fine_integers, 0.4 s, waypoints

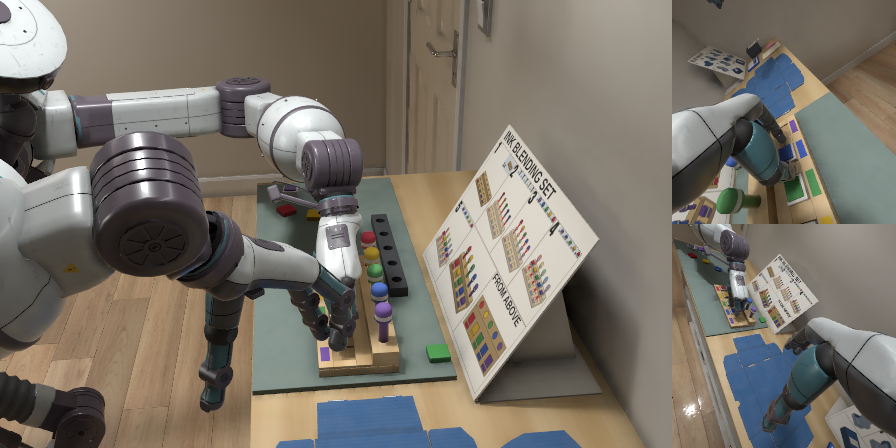R 499 -637 291, 0 0 -100, 87 50 0, 119, tips 21 -14 152, 30 130 154, 6 130 155. L 645 -263 50, 5 -4 -100, 10 99 -3, 25, tips 22 -25 153, 22 -87 155, 9 -54 83. Base. Camera 443 -1235 763, 18 86 -48, 98 -22 -3
49905,-63659,29076,15725,27195,-24,11900,2134,-1354,15193,2992,12962,15359,576,13027,15451,64522,-26273,5019,1484,30830,-506,2497,2215,-2527,15292,2218,-8680,15535,865,-5450,8316,0,0,0

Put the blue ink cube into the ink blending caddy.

49900,-63655,29081,15725,27194,-25,11900,2126,-1344,15195,2996,12954,15362,572,13023,15453,64589,-26225,5981,1482,30825,-522,2565,2218,-2493,15411,2177,-8683,15527,853,-5450,8392,-1,8,0
